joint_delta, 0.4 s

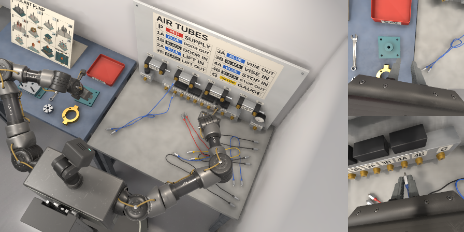R joints 100 46 -112 87 -47 -19 -49, 710 -383 76, 62 -3 -78, -5 -100 0, 12. L joints 128 40 -110 127 -71 6 -15, 495 239 201, 34 -7 -94, -20 -98 0, 28. Torso joints 655. Base. Camera -132 -440 1692, 42 14 -90, 40 -92 5

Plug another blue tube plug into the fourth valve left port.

R496489501470506513487488 B500500500
